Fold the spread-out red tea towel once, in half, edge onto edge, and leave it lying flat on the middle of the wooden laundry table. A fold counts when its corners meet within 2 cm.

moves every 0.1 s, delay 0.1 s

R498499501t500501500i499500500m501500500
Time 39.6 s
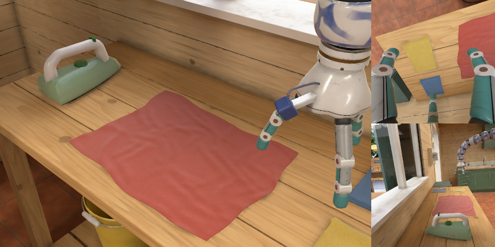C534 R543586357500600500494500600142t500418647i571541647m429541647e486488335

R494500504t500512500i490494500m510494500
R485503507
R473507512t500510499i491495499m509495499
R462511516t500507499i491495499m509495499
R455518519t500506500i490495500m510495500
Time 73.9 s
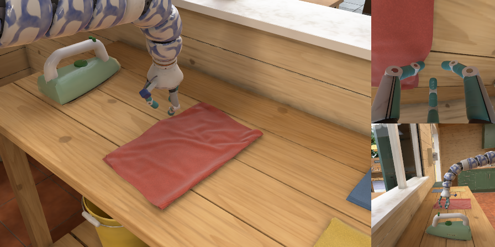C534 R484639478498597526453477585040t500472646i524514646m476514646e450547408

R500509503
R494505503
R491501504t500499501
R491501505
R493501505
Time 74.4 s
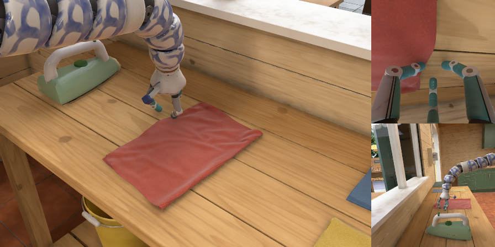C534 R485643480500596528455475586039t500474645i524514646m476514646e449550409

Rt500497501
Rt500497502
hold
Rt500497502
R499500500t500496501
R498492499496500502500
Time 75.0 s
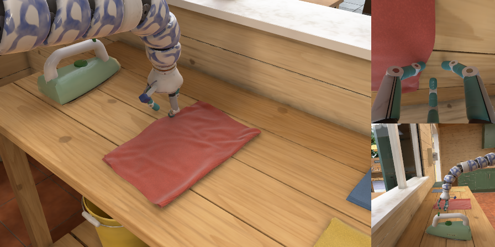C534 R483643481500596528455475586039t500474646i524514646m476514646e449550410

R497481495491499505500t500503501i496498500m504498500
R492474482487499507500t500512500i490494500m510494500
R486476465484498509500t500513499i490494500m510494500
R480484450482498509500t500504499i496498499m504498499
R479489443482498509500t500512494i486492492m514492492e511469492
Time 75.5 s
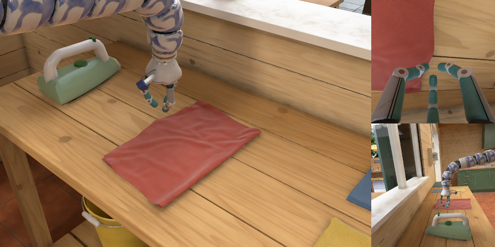C534 R480636472491599512456485588020t500483647i516509647m485509647e451542413

R478492440482498509500t500503499i496498498m504498498
R477495439482498510500t500512495i486491493m514492493
R477496441482498510500t500517490i479488485m521488485
R477498444483498509500t500496503i505503504m495503504
R477502449483498509500t500495503i504503504m496503504
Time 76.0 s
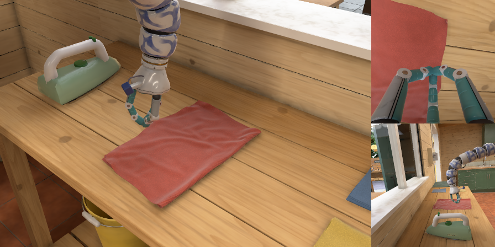C534 R470633446479597487454502589000t500492642i506503641m495503641e454529408

R478506456484498508500t500494504i507504505m493504505
R479512468488499506500i504502502
R481518478492499504500t500498501
R483519488m499501500
R487517494
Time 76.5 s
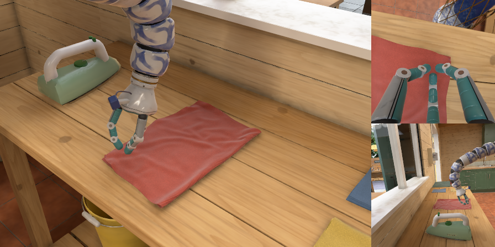C534 R460638429470591470452513587013t500486647i512507646m488507647e454531407

R486511498
R484505499
R480501500
R478499500500500500500
R476498499
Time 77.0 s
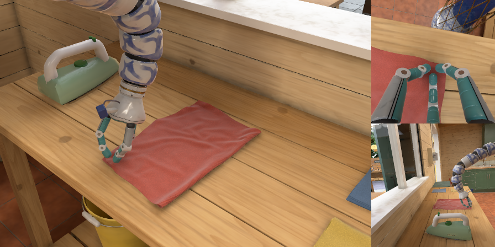C534 R453642428470590469452513586013t500485647i513507646m488507646e451533408

R475499498
R475500498e487491505
R476499500e487492505
R483488500
R490476500t500495500i504503500m496502500
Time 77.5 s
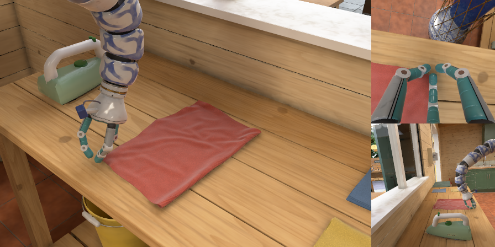C534 R443642428470590469452513586013t500485647i513507646m488507646e445529410

R499465504t500483500i514509500m485508500
R505459509t500478500i520512500m480511500
R512458513
R515461516i509505500
R515467515
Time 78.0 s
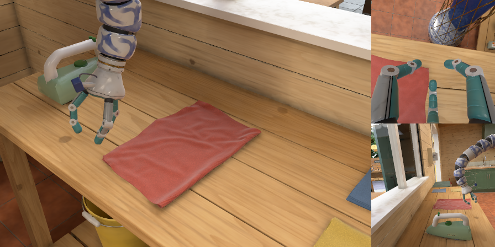C534 R444626431470590469452514587056t500464647i531518646m469518647e443518409

R514472514
R511479511
R509484509
R505490506
hold
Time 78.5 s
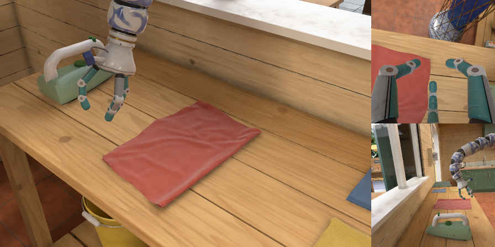C534 R450615437469590469452513586060t500462647i533519646m467519646e447512411

R500498500
hold
hold
hold
hold
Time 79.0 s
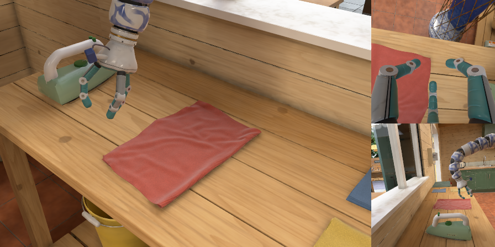C534 R451614437469590469452513586060t500462647i533519646m467519646e447512411

hold
hold
hold
hold
hold
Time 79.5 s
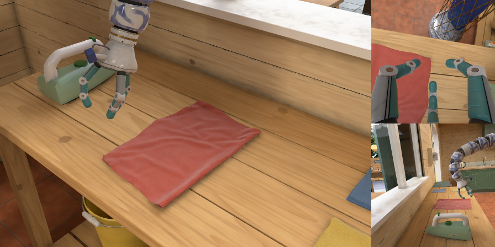C534 R451614437469590469452513586060t500462647i533519646m467519646e447512411

done
